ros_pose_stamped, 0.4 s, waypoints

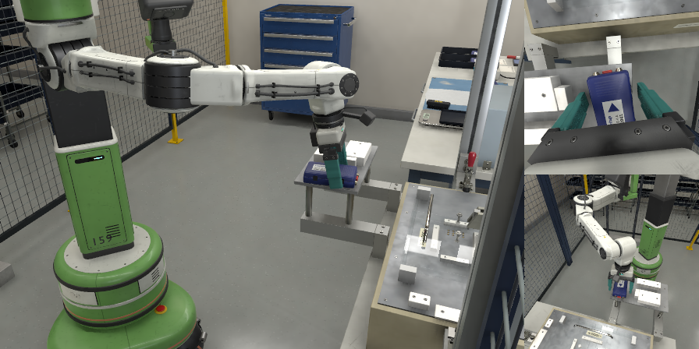R 658 525 19, 14 16 -98, 78 -63 0, 88. Camera 1475 0 515, -82 34 -46, 39 92 -2
pose: {position: {x: 0.6581, y: 0.5253, z: 0.0187}, orientation: {x: -0.897, y: -0.429, z: -0.097, w: 0.045}}
gripper: {position: 0.0880}

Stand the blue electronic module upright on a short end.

pose: {position: {x: 0.6577, y: 0.5246, z: 0.0191}, orientation: {x: -0.897, y: -0.429, z: -0.097, w: 0.045}}
gripper: {position: 0.0480}
